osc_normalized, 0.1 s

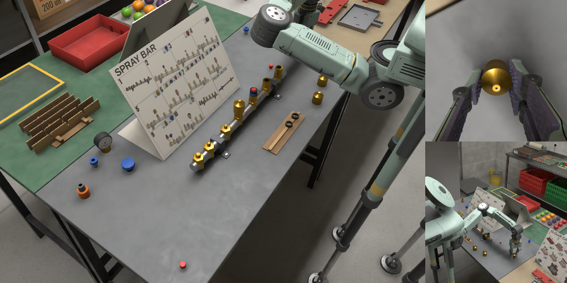R 587 -295 26, 0 0 -100, -91 41 0, 32. Base. Camera 177 935 830, 37 -55 -75, -83 -56 0

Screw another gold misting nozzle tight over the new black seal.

[0.003, 0.060, 0.061, 0.000, 0.000, 0.035, 0.62, 0.000, 0.000, 0.000]
